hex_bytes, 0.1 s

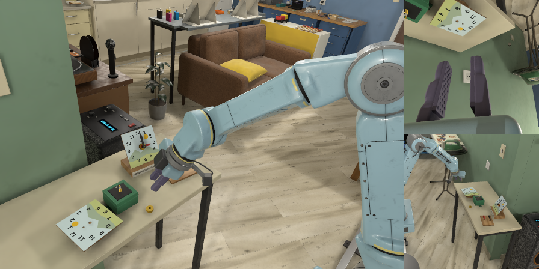R -63 486 501, -52 85 -4, 21 8 -97, 24. Base. Camera 729, 5 55 83, 100 -10 0

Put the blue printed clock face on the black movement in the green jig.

80D80C8DA8C67AD717AAB800800800
